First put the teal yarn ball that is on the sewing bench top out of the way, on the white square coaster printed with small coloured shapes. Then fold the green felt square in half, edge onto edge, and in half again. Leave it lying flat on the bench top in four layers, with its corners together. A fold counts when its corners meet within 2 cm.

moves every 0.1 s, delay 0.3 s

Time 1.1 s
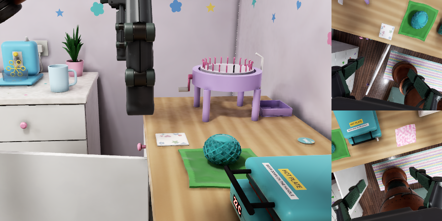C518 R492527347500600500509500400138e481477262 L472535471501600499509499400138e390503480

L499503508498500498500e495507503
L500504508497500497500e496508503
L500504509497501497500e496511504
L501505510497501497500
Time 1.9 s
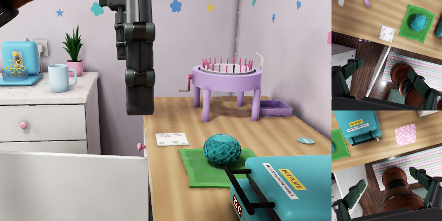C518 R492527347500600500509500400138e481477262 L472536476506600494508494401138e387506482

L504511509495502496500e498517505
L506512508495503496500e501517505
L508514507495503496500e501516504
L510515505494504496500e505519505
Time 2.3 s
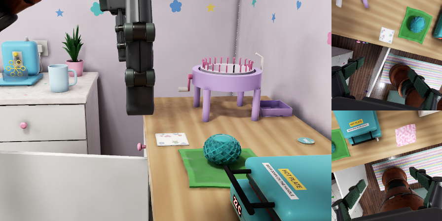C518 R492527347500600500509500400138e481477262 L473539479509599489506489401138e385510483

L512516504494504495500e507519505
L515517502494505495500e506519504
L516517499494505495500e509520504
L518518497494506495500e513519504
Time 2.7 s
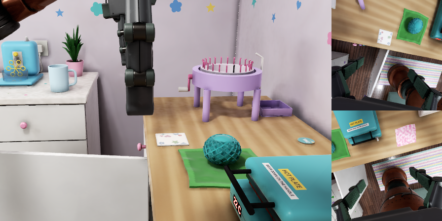C518 R492527347500600500509500400138e481477262 L476543481513598483502482402138e386515484

L521518494494507495500e514519503
L524518492494507495500e519518503
R499501499 L526518489494508495500e520519502
L529517486494508495500e524518502
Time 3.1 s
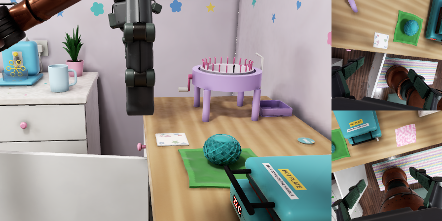C518 R492527347500600500509500400138e481477262 L482549481517595474494475403138e390522486

L530516484495509495500e526516501
L531514481495510495500
L533513478496511495500
L534511476497511495500e530509497
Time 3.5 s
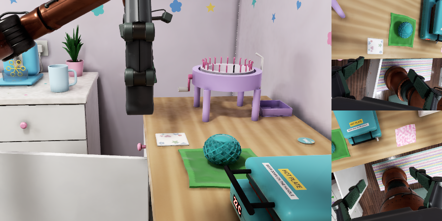C518 R491527347500600500509500400138e481477262 L490554477518592466484469406138e396528486

L534508474498511495500e530505496
L534507472498511495500e530502495
L534505471499512496500e533500493
L534504471500512496500e534499492
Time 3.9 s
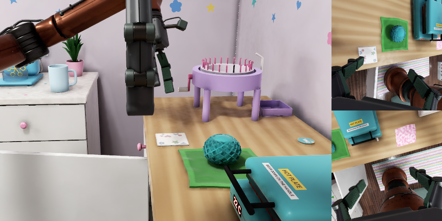C518 R491527347500600500509500400138e481477262 L501558470518590461472467410138e406531485

L533501472502513496500e534495491
L531500472504513496500e533493490
L530499474505513496500e531491490
L529497476507513496500e530488489
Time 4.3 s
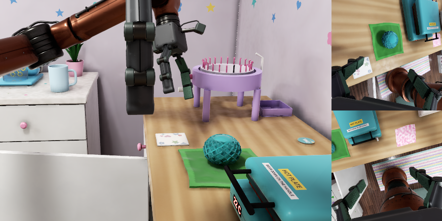C518 R491527347500600500509500400138e481477262 L510559462516589458460467415138e414531484

L525495477508513496500e530486488
L524496479509513498500e530485486
L521496481509512499500e528483486
L519495483510511500500e527482485
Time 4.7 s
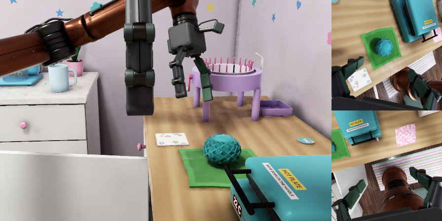C518 R491527347500600500509500400138e481478262 L521558453513591461445474420138e427528479

L516495485510510500500e524481486
L515494487511510501500e522480485
L512493489511509501500e521479485
L510492490511509502500e518480485
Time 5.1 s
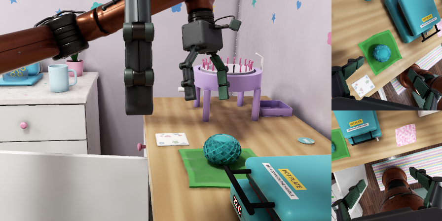C518 R491527347500600500509500400138e481477262 L527557448510594468436481425138e434524476

L509492492510508502500e518480485
L507492494510507502500e515479486
L506491495509506502500e512481487
L505490496509505502500e512482487
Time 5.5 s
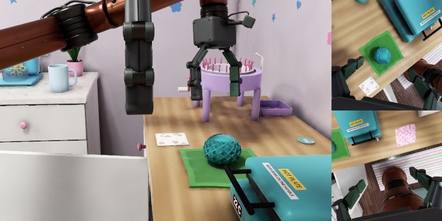C518 R491527347500600500509500400138e481477262 L531554444505598480428490431138e443517470

L504490498509504501500e511482488
L504491499508504501500e509483489
L503491499507503501500e506485491
L502491500506503501500e506487492
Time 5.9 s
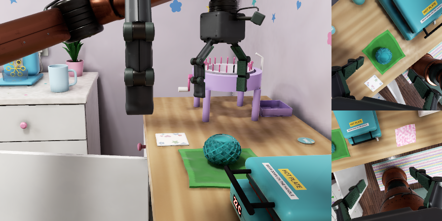C518 R491527347500600500509500400138e481477262 L533552443502599488425494435138e446512466

L501493500505502501500e505490493
L502495500505502501500e505491493
L501495500
hold
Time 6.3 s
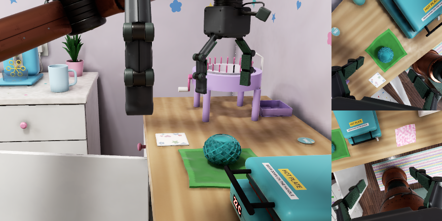C518 R491527347500600500509500400138e481477262 L534548443501600496422498437138e448507463

hold
L500500500501500500500
hold
hold
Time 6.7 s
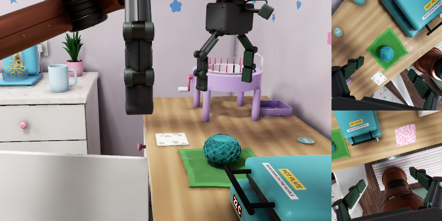C518 R491527347500600500509500400138e481477262 L534547443500600499421499438138e450505461

hold
hold
hold
hold
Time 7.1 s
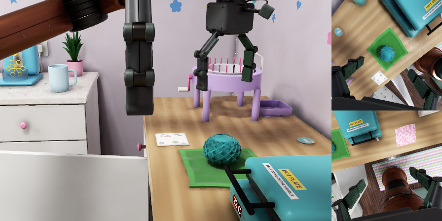C518 R491527347500600500509500400138e481477262 L534547443500600500421500438138e450505461

L500509500
L500520500500500500496
L500536500
L500548499500500500494
L500556499e494519510
L500559499500500500496e494518509
L500555499
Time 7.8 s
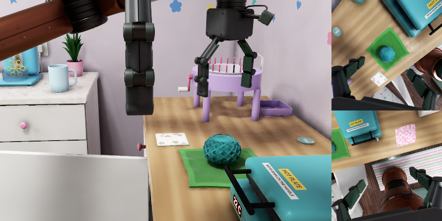C518 R491527347500600500509500400138e481477262 L534553443500600500421500438133e449508463

L499549499500500499496
L499543499
L499540500
L500534500
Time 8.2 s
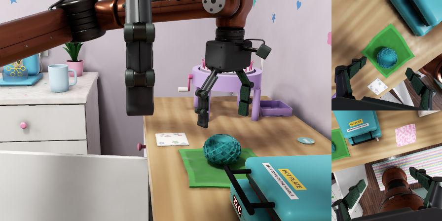C518 R492527347500600500509500400138e481477262 L535569443500600500421500438127e448513465

L500528500
L499518499
L499509500500500500497
hold
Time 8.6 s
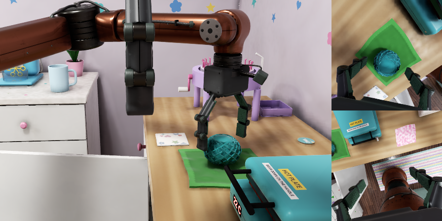C518 R492527347500600500509500400138e481477262 L534583443500600500421500438124e448518467

L500501500500500500460
L500501500499500500460
L500501499500500500460
L500500499500500500467
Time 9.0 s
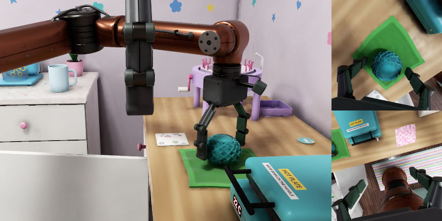C518 R491527347500600500509500400138e481477262 L534586443500600500421500438120e448519467

hold
L500500500
hold
hold
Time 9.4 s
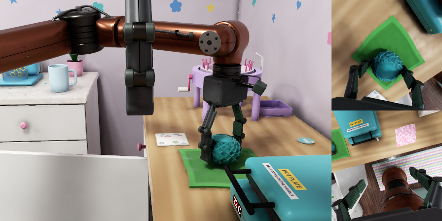C518 R491527347500600500509500400138e481477262 L534586443500600500421500438092e448519467

hold
L499499500
L499497500
hold
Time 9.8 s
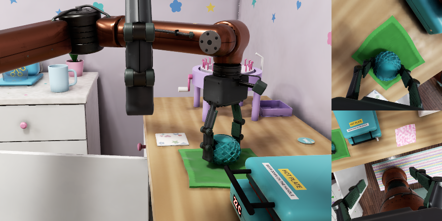C518 R491527347500600500509500400138e481477262 L534586443500600500421500438082e448519467

L500498499
hold
hold
L500500500
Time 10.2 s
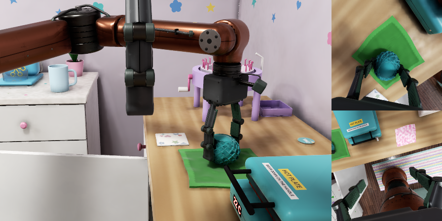C518 R491527347500600500509500400138e481477262 L534585443500600500421500438078e448519467

L500500500500500500497
L499495500500500500496
L499485500500500500509
L497473503e496486500
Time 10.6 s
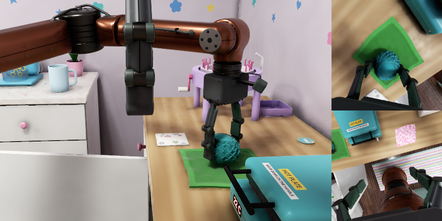C518 R491527347500600500509500400138e481477262 L534585443500600500421500438077e448519467

L492464510
L483466522
L472476537
L463488548
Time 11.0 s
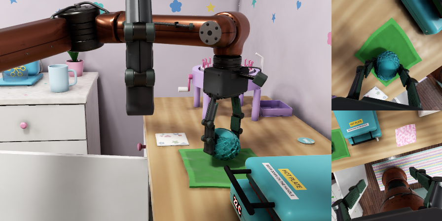C518 R492527347500600500509500400138e481477262 L534580443500600500421500438076e448518467

L457497555
L455500557
L455501557
L458505554
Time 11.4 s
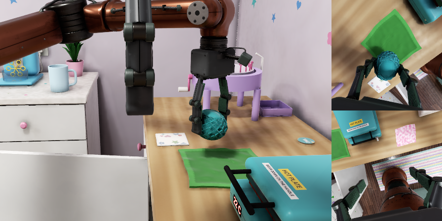C518 R491527347500600500509500400138e481477262 L524572457500600500421500438076e436513473

L462513549
L469520540
L477523529
L485519518
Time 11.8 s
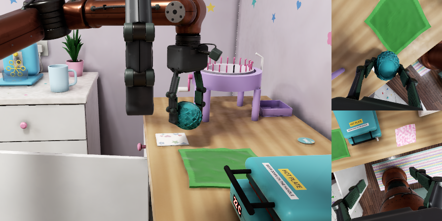C518 R491527347500600500509500400138e481477262 L511574474501600500421500438076e421512479

hold
hold
hold
hold
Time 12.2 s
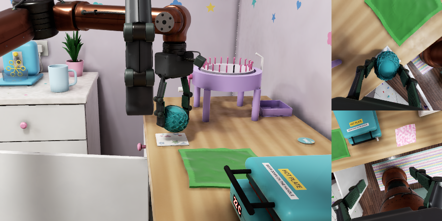C518 R491527347500600500509500400138e481477262 L505580482500600500421500438076e415512481

L500507500e501497499
L500513500
L500518500
L499519500
L499514500
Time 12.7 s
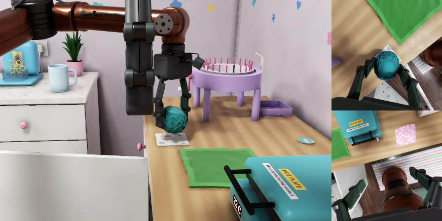C518 R491527347500600500509500400138e481477262 L505581482500600500421500438076e415511481

L499508500500500500540
hold
hold
hold
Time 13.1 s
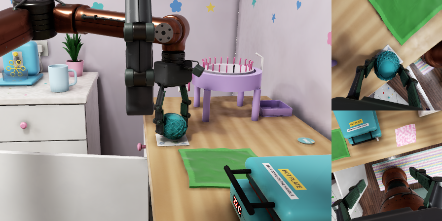C518 R491527347500600500509500400138e481477262 L505586482500600500421500438077e415512481

hold
hold
hold
hold
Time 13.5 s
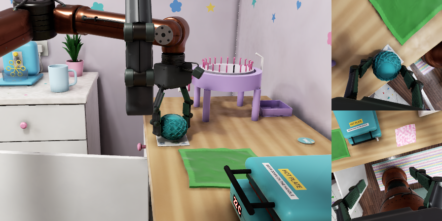C518 R491527347500600500509500400138e481477262 L505586482500600500421500438105e415512481

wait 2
L500491499
L500480499
L500463499
L500451499500500500494
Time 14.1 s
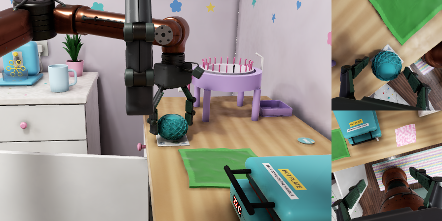C518 R491527347500600500509500400138e481477262 L505586482500600500421500438117e415512481

L501446495500497500500
L502449488501493500485
L504464478501487499500
L505481469502482499482
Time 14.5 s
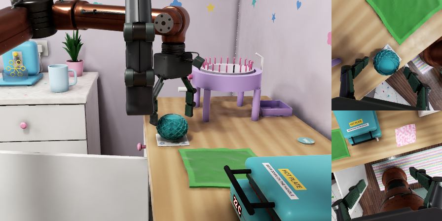C518 R491527347500600500509500400138e481477262 L505575482500600500421500438113e415510480

L506495464502478499500
L507502462503477499482
L508504462503476499500
L508504461503476499482e515498495
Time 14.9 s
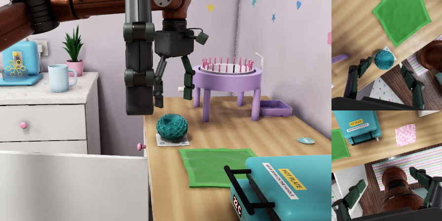C518 R491527347500600500509500400138e481477262 L506564475501600502431502428092e417508479

L508505460502476499500e517497494
L508507459502476499482
L509509455502476499500
L509512451502476499483
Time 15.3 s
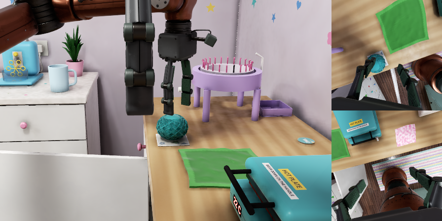C518 R491527347500600500509500400138e481477262 L508564463501600506452505413070e421508478

L511515445502477499500
L511518440502479499488
L512521437502482499500
L512524436502484499493e539505481
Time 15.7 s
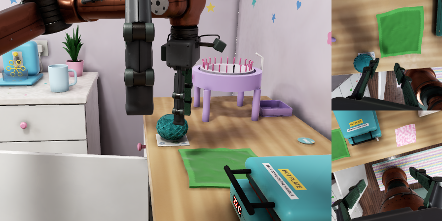C518 R491527347500600500509500400138e481477262 L511567451501600508473508404051e426508476

L512525438501486499500
L511523443501488499496
L509519454501491499500
L506514466500493499500
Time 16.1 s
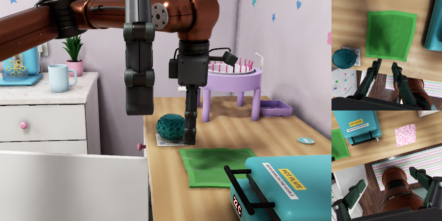C518 R491527347500600500509500400138e481477262 L515574430500599511496511401035e441511469

L504509480
hold
hold
hold
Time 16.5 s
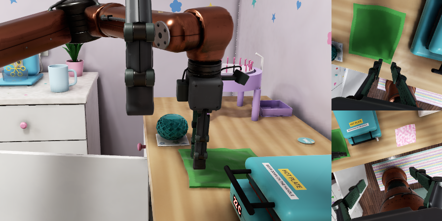C518 R492527347500600500509500400138e481477262 L518579416499599512506512401032e448513465

hold
L500507501
L500514502500499500500
L500520503
L500522503
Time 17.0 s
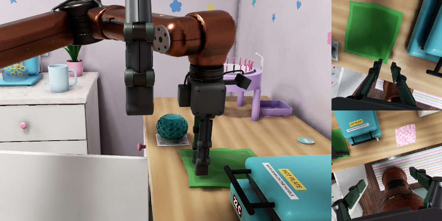C518 R491527347500600500509500400138e481477262 L518580414499599512508512401032e450513464

L500521502
L500519501
L500517500
L500515500
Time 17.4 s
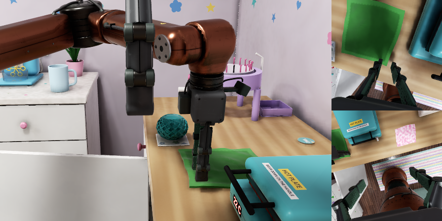C518 R491527347500600500509500400138e481477262 L518586415499599512509512401032e450516464

L500511500
hold
hold
hold
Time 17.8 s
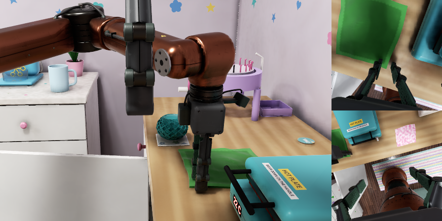C518 R491527347500600500509500400138e481477262 L519591415499599512509512401032e450518465

L499503500500499500469
hold
hold
hold
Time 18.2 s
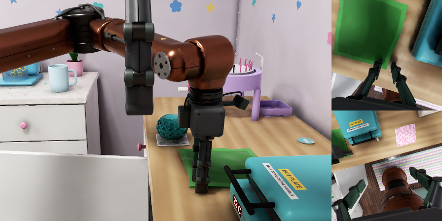C518 R491527347500600500509500400138e481477262 L519591415499599511509511401031e450518465

hold
hold
hold
hold
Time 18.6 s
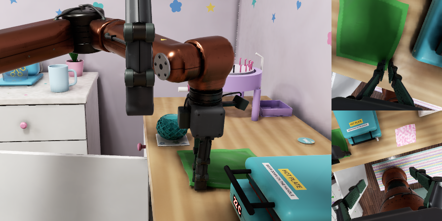C518 R491527347500600500509500400138e481477262 L518591415499599512510512401005e450518465

hold
hold
L502495506
L505489514
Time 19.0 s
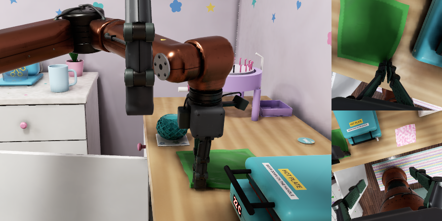C518 R491527347500600500509500400138e481477262 L518591415499599512510512401004e450518465

L508481524499499500500
L510476530498498500500
L512476535497498499500e487489507
L513479537496499499500e487490507
L514484540495499499500
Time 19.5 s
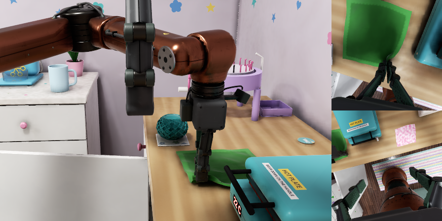C518 R491527347500600500509500400138e481477262 L520587421499599511510511401004e448517466

L515488541494500499500
L515493543493500499500
L513496543492500499500
L510499544491500498500
